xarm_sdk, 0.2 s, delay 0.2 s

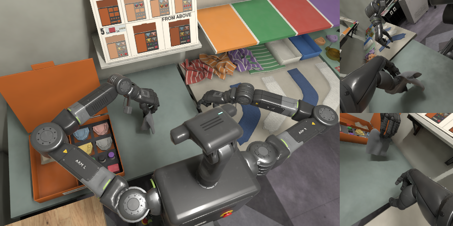R 368 -211 937, -1 17 -98, 76 64 11, 28, tips 15 17 124, 15 76 126, 6 43 74, -10 40 66, -22 40 59. L 416 50 985, 1 -2 -100, 18 98 -2, 1, tips 16 -41 123, 21 -56 125, 4 -56 125, -13 -51 122, -28 -52 109. Base. Camera -114 215 1901, 46 -23 -86, -34 -94 7
right.set_servo_cartesian([367.6, -210.8, 936.9, 173.8, -8.0, 131.0])
right.set_gripper_position(246)
right.move_thumb(14.6, 17.1, 124.0)
right.move_index(15.5, 76.3, 125.6)
right.move_middle(5.9, 43.4, 74.4)
right.move_ring(-9.9, 40.1, 65.7)
right.move_little(-21.7, 39.6, 59.0)
left.set_servo_cartesian([416.5, 50.3, 985.4, -178.9, 0.6, 169.7])
left.set_gripper_position(5)
left.move_thumb(15.7, -40.5, 123.0)
left.move_index(21.4, -56.0, 125.1)
left.move_middle(4.5, -56.2, 125.0)
left.move_ring(-12.9, -50.7, 121.6)
left.move_little(-27.7, -52.3, 109.1)
base.move(0.0, 0.0, 0.0)

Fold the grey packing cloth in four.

right.move_index(15.1, 76.1, 125.5)
right.move_middle(5.7, 43.8, 74.0)
right.move_ring(-9.9, 40.0, 65.7)
right.move_little(-21.2, 39.8, 58.6)
left.set_servo_cartesian([416.5, 50.1, 985.4, -178.9, 0.5, 169.7])
left.set_gripper_position(0)
left.move_thumb(16.9, -55.4, 117.0)
left.move_index(20.6, -46.6, 121.6)
left.move_middle(4.6, -51.3, 122.7)
left.move_ring(-12.8, -51.4, 121.6)
left.move_little(-27.6, -52.2, 109.1)
base.move(0.1, 0.0, 0.0)
